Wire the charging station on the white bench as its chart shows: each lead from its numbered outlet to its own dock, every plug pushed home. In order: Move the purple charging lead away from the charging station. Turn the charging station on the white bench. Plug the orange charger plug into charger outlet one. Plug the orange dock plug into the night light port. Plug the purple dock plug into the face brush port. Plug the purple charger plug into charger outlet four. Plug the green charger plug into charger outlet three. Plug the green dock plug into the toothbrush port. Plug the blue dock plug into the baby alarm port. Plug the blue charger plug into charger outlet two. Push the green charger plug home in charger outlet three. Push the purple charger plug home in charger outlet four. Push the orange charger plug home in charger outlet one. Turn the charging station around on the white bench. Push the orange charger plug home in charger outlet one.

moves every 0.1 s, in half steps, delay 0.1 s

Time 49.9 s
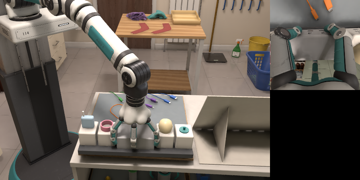C531 R499654420498600500553501415103t500432646i558472649m548561646r481527647l433483646e433551487

R495474501502500497500
R495472501
hold
R496476502
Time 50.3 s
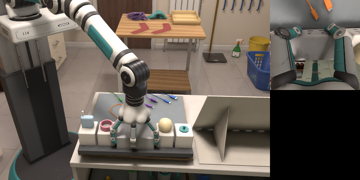C531 R499653420499600500553501415103t500432646i558472649m548561646r481527647l433483646e433550487

hold
hold
R499488502501504498500
R499498502501508498500
R499506502
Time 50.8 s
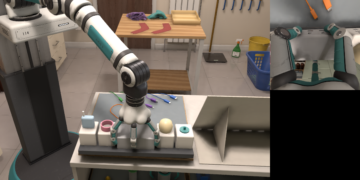C531 R500655420499600500551501414103t500432646i558472649m548561646r481527647l433484646e433550487

R499502502
R499496502
R500490504
R497484510
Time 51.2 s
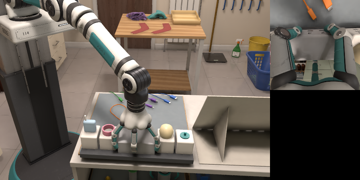C531 R500660420499600500550501413103t500432646i558472649m548561646r481527647l433483646e434556487

R496480514
R496478523
R498478531
R498478538
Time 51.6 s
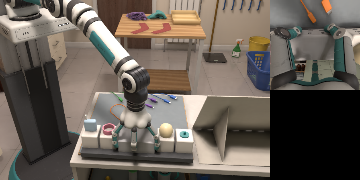C531 R500660423500600500550500413103t500432646i557472649m547562646r480527647l433483646e434553488

R498478538
R496478526
hold
hold
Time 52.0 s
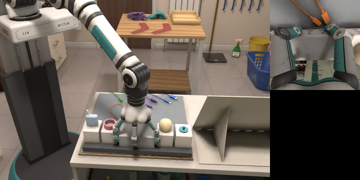C531 R501660429500600500549500413103t500432646i557472649m547561646r480527647l433483646e435546490

R496478500503498502500
hold
hold
R494480510
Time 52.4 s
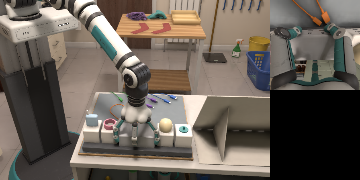C531 R501660429499600500550501413103t500432646i557472649m547561646r481527647l433483646e436546490

R493478519
R494478526
R495478527
R496480523
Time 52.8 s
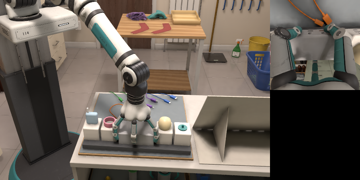C531 R500660432499600500549501413103t500432646i557472649m547562646r480527647l432483646e436543491

R496480514
R496480500
R498480485
R500480469
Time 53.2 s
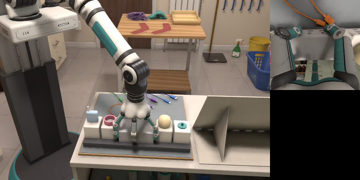C531 R500660434499600500549501413103t500432646i557471649m547561646r481527647l433483646e436541492

R500480461502498501500
R496480463
R494482471
R493484484
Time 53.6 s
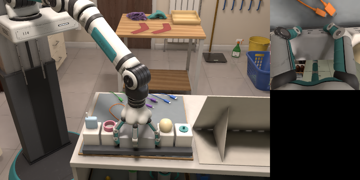C531 R501661427499600501552502415102t500432646i557470649m549560646r482527647l433484646e435549489

R493486491
R496492495
R495496497
R495498497
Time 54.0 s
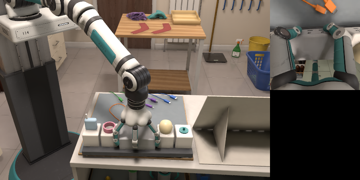C531 R501661426499600501552502414102t500432646i557469648m549559646r482526647l433484646e435552489

R495500497
hold
hold
R497482501502498501500
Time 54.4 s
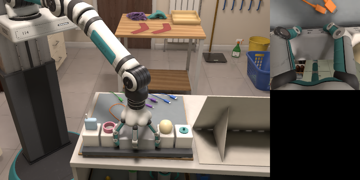C531 R501661426499600501552502414102t500432646i557469648m549559646r482526647l433484646e435553489

hold
hold
hold
R496478502502498501500
